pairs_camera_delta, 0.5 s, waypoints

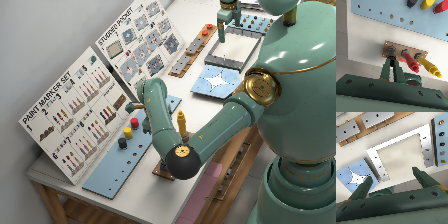R 251 -324 2073, 11 71 69, 58 -62 53, 110. L -23 89 1680, 11 71 69, 44 -66 61, 11. Base. Camera 1379, -11 -71 -69

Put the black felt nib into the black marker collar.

R: position x=+0 y=+0 z=+0 | L: position x=+1 y=+5 z=+4 grip=-11 | base forward=+0 left=+0 turn_left=+0.0
